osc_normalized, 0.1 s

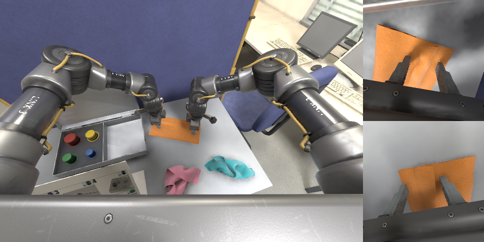R 517 -72 18, 8 -2 -100, -98 16 -8, 62. L 550 123 20, 14 -2 -99, 99 -5 14, 50. Base. Head 0 56. Camera 121 0 670, 56 0 -83, 0 -100 0

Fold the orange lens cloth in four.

[0.011, -0.001, 0.000, 0.000, 0.000, 0.000, -0.19, 0.015, -0.003, 0.003, 0.000, 0.000, 0.000, 0.09, 0.000, 0.000, 0.000, 0.000, 0.000]
